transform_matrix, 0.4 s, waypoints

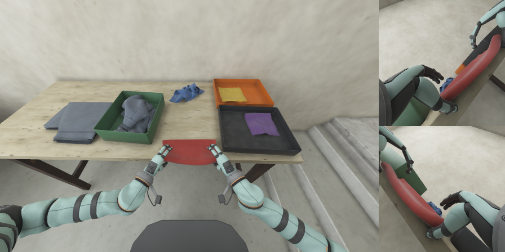R 420 -99 824, 69 34 -64, 57 28 77, 61, tips 13 2 105, 18 76 105, 3 76 105. L 417 94 824, 69 -34 -64, -58 28 -76, 61, tips 13 -3 105, 18 -76 106, 3 -76 105. Base. Head 0 40. Camera 163 0 1327, 65 0 -76, 0 -100 0
right matrix: -0.441 0.574 0.690 0.420 0.897 0.280 0.341 -0.099 0.002 0.770 -0.639 0.824; gripper: 0.061; thumb: 0.013 0.002 0.105; index: 0.018 0.076 0.105; middle: 0.003 0.076 0.105
left matrix: -0.439 -0.581 0.685 0.417 -0.898 0.280 -0.338 0.094 0.005 -0.764 -0.645 0.824; gripper: 0.061; thumb: 0.013 -0.003 0.105; index: 0.018 -0.076 0.106; middle: 0.003 -0.076 0.105
base: 0.000 0.000 0.000
head: 0.000 0.699

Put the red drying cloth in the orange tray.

right matrix: -0.442 0.574 0.690 0.416 0.897 0.281 0.341 -0.101 0.002 0.770 -0.638 0.817; gripper: 0.041; thumb: 0.013 0.012 0.105; index: 0.018 0.064 0.105; middle: 0.003 0.064 0.105
left matrix: -0.439 -0.580 0.686 0.414 -0.898 0.280 -0.338 0.095 0.004 -0.765 -0.644 0.818; gripper: 0.040; thumb: 0.013 -0.013 0.105; index: 0.018 -0.065 0.106; middle: 0.003 -0.064 0.105
